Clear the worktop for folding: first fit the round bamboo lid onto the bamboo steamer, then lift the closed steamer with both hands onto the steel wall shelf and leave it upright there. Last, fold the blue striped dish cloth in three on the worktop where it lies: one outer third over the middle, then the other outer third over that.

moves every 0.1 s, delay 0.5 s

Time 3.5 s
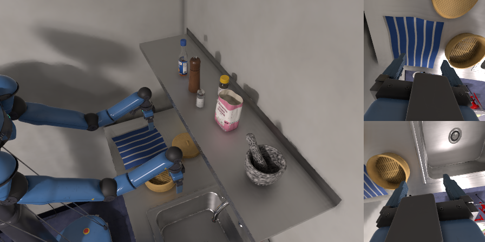C546 R491796421500600500539500408094e420759391 L449794521500600500539500408094e378758491

hold
R502496506502501499500 L503498501500499498500
R505492515505502497500 L509495504500498495500
R509486526509503494500 L517491508499496491500
R513480535512505492500 L523488511499494487500
R515476541514506491500 L526486512499493485500
R515476542515506491500 L526486512499493485500
R513479540515506491500 L525485512499493485500
R513480537515505490500 L524483511499493484500
R511482534515505489500 L523480510499493484500
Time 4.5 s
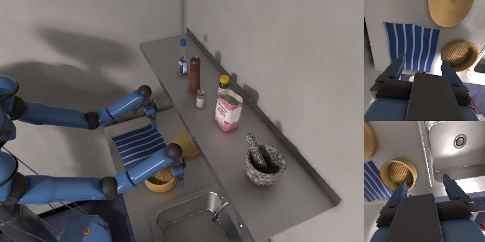C546 R494791430506599510536507407094e420758393 L454791523510600499543495410094e379757492

R509485531514505490500 L522478511498492485500
R509486529514505490500 L520474511497492485500
R509486529515505489500 L519472510497492486500
R509485530515504489500 L518472510497492486500
R510484529514504489500 L518472510496492485500
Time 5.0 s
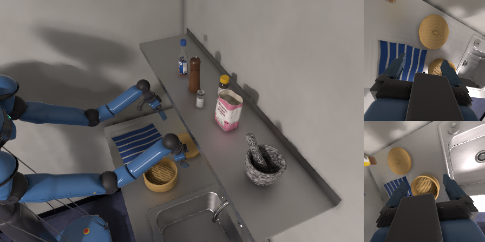C546 R502779452526590535528527408094e420755397 L468783530538592501551480417094e379755495

R511482531514505490500 L518473510497492485500
R512478534513505492500 L519473511498492486500
R515473537512505493500 L519474511498492486500
R517470539511505495500 L520476511498492485500
R518469539510504496500 L520478511498492485500
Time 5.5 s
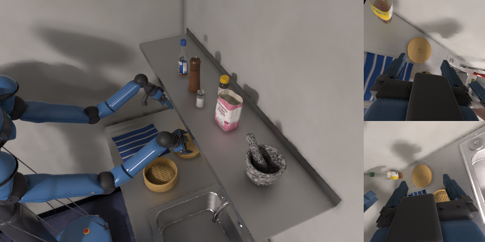C546 R507771469546571554527547416094e416759399 L480768536562579504556460427094e379753498

R518468539510504495500 L520478512498493485500
R515471533508504496500 L518480510499494487500
R511477524506503497500 L513484508499495490500
R507486514504502498500 L507490504499497494500
L502496501
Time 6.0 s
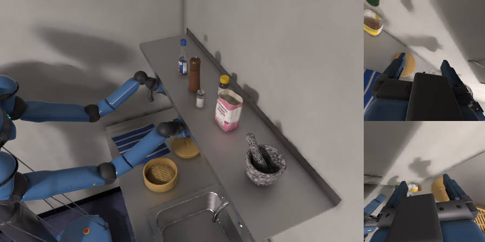C546 R515757489559550563527562426094e417752407 L491754542580559512552442438094e379751500

L500499499501499499500
hold
L499500499500500500500
R500500500
hold
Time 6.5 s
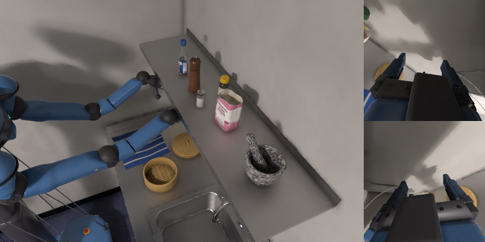C546 R521746503565539565526569433094e421733416 L498746547588544518546432444094e381748500

R499501500 L500502501
R499505500e500506500 L500505500e500505500
R500509500e500510500 L500508499e500510500
R500512500e500513500 L500512499e500513500
R500515500e500516500 L500515500e500516500
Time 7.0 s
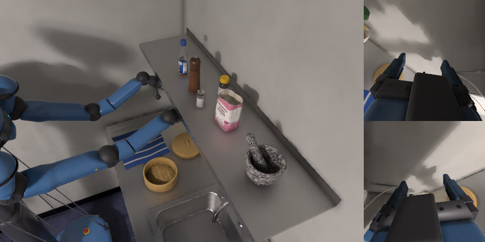C546 R521746503565539565526569433094e421733416 L498746546588544519546432444094e380749500

R500519500e500519500 L500519500e500519500
R500522500e500521500 L499522500e500521500
R500524500e500522500 L499524500e499522500
R499525499e500522500 L500524500e499522500
R499521499e500521500 L500521500e500520500
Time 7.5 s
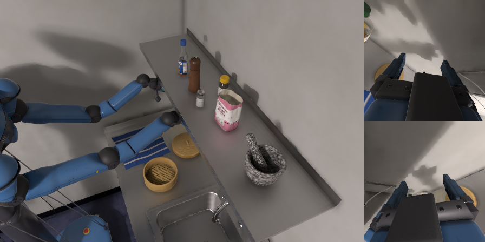C546 R521751503565539565526569433094e421737416 L498751546588544519546432444094e381753500

R500518500e500519500 L499518499e500519500
R500518500e500519500 L499519499e500520500
R499519500e500520500 L500519500e500520500
R500518500e500520500 L500518500e500519500
R500519500e500520500 L500519500e500520500
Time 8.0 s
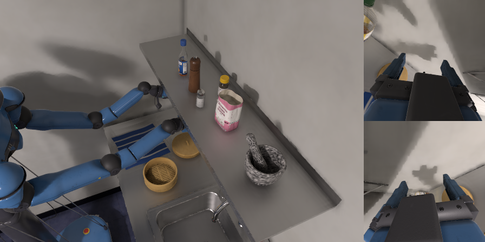C546 R521764503565539565526569432094e420748416 L498764547588544519546432444094e380764500

R500520499e500521500 L500521500e500521500
R499520499e500521500 L499520500e500520500
R499518500e500519500 L499518500e500519500
R499518500e500518500 L499517500e500519500
R500518500e500518500 L500518499e500519500
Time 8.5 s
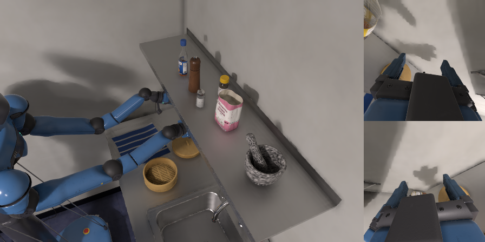C546 R521775503565539565526569433094e421759416 L498775546588544519546432444094e380776500

R500518500e500519500 L500518499e500519500
R500518500e500520500 L500518500e500519500
R500520499e500521500 L500520500e500520500
R500520499e500520500 L499520500e500520500
R499519500e500519500 L499519500e500519500
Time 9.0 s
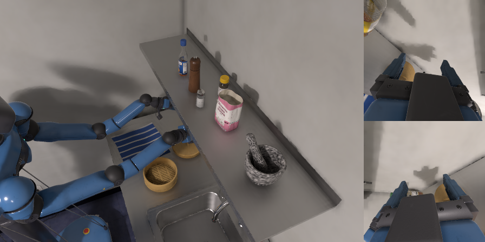C546 R521786503565539565526569432094e420770416 L498786547588544519546432444094e380787500

R499518500e500518500 L500517500e500518500
R499518500e500518500 L500518500e500518500
R500517500e500518500 L500517499e500518500
R500518500e500519500 L499519500e500520500
R500520500e500520500 L499520500e500520500
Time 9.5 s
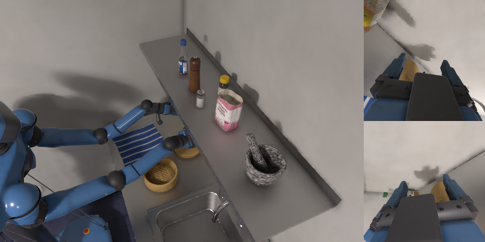C546 R521797503565539565526569432094e421782416 L498797546588544519546432444094e380798500

R500519500e500520500 L500518500e500519500
R500519500e500520500 L500518500e501520500
R500519499e500521500 L500520499e500521500
R499520499e500521500 L499521499e500521500
R499519500e500520500 L500519500e500519500
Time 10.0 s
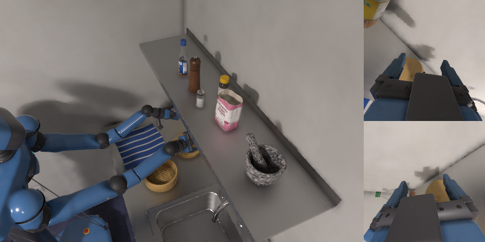C546 R521808503565539565526569432094e420792416 L498808547588544519546432444094e380808500

R499519500e500519500 L500519500e500519500
R500518500e500518500 L499518500e500519500
R500519500e500519500 L499518500e500519500
R500518500e500519500 L500517500e501519500
R500515500e500519500 L500515500e501518501
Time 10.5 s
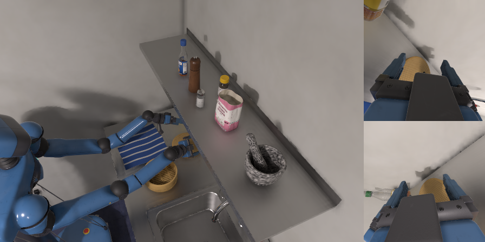C546 R521819503565539565526569432094e421803416 L498819546588544519546432444094e380820500

R500510499e500516500 L500511500e501515501
R499506499e500510500 L499507500e501510500
R499503500 L499503499
hold
hold
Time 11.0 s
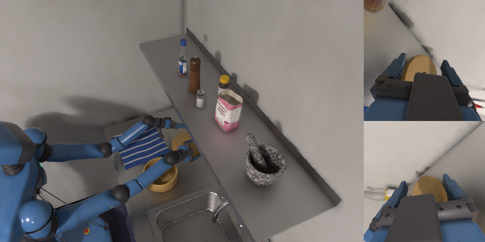C546 R521829503565539565526569432094e421814416 L498828546588544519546432444094e380830500

hold
hold
hold
R498504502 L502503497
R496508506 L504507494
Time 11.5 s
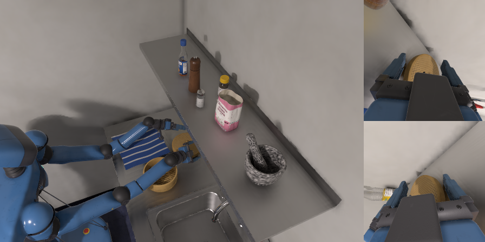C546 R521832503565539565526569433094e421819416 L498832546588544519546432444094e381835500

R494511510 L505511490
R494511513 L506513488
R494508512 L506508488
R495501509 L505502491
R496499505 L503499494
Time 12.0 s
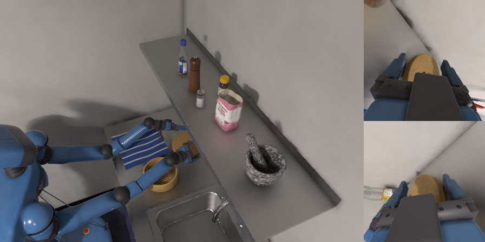C546 R521833504565539565526569432094e420819416 L499833545588544519546432444094e381835500

R495499506 L503499493
L503499493
R495499506 L503499493
hold
hold
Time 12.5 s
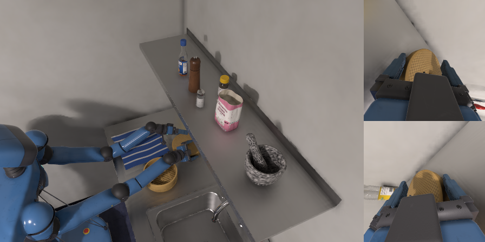C546 R519837509565539565526569432094e419816419 L501837541588544520547432443094e381836496

R495491506 L503492493
R495483507 L503483492
R494474506 L503473492
R493468505 L502468492
R492465503 L501466489
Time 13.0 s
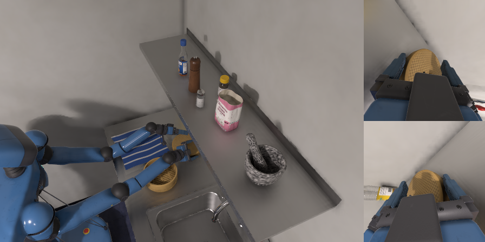C546 R518837509566540564526567431094e419815420 L501837541587544521548433443094e382836496

R490466500 L498466485
R486472493 L494472479
R483477488 L491477474
R483484488 L491484474
R486490492 L494490478
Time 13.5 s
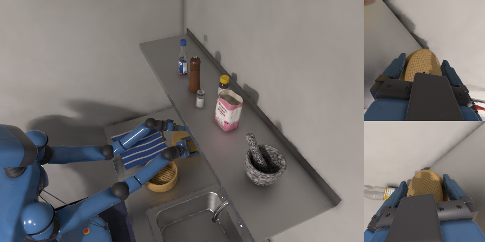C546 R518826509566540564526567431094e419814420 L501826541587544521548434443094e383832497

R490495499 L498495485
hold
hold
hold
hold
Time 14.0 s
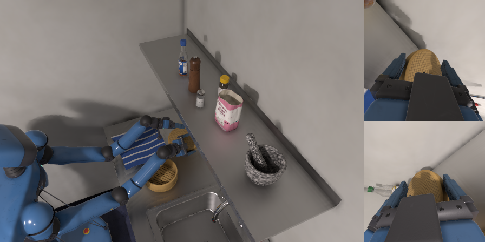C546 R513814501566540563526567430094e418822417 L496814533587544522548434443094e384833494

R489498498 L498498484
R483499489 L491499475
R477499480 L485499465
R473498473 L480498459
R470499470 L478499455
R470500470 L478499455
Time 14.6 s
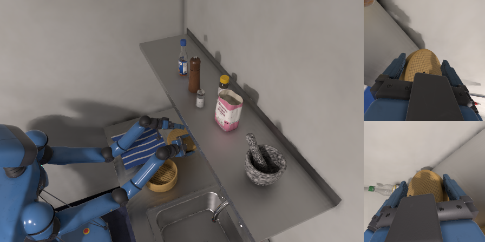C546 R512813500566540563526567430094e418824417 L495813532587545521548434443094e384834493

R470500470 L478499456
R470500470 L478500456
R470499470 L478500455
R471499470 L478500456
R472501472 L479501458
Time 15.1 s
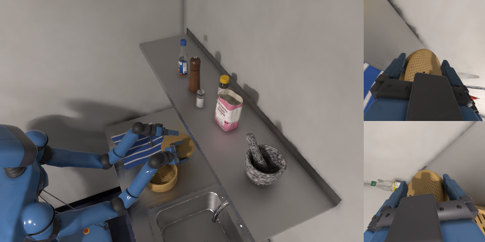C546 R502813485567540563526567430094e413840410 L485813516587544522548434442094e381844486

R474503475 L481502461
R478505481 L485504467
R481506487 L489507472
R485506492 L493506478
R488504497 L496504482
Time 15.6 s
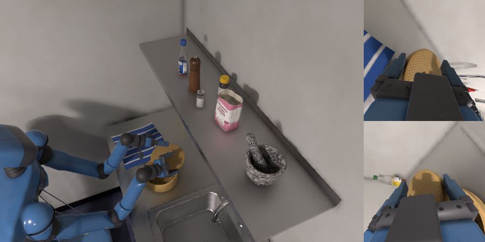C546 R490813466567540563526567430094e408853400 L473814498587544522548434442094e376853475

R492501502 L499502487
R494500505
hold
hold
R495500507
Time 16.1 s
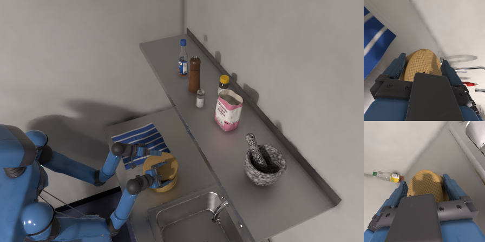C546 R479816451567540563526567430094e403860392 L463816483587544522548434442094e371859467

R495501507 L502500493
R495502508 L502502493
R495503508 L503503494
R495503508 L503503494
R495503508 L502503493
R495503507 L502503492
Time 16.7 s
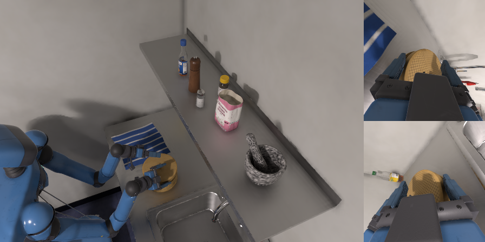C546 R479817450567540563526567430094e403861392 L462817481587545522548434442094e370860466

R495504507 L503504492
R495504507 L503504493
R495504507 L503504493
R495504507 L502504493
R495504507 L502504492
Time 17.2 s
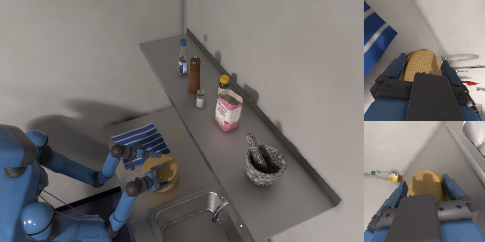C546 R479819450567540563526567430094e401862391 L462819482587545522548434442094e369861466

R495504507 L503505492
R500500500500500500500 L500500500500500500500
hold
hold
hold
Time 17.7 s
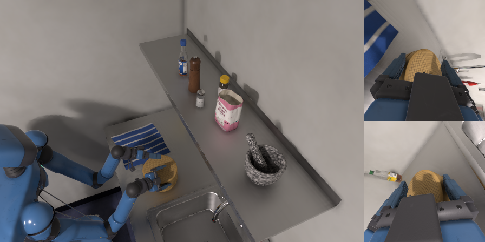C546 R479822450567540563526567430094e400864390 L462822482587544522548434442094e367862466

hold
hold
R500499500 L500499500
R501498497501499501500 L497499503498501499500
R502498493503498501500 L495499506498501498500
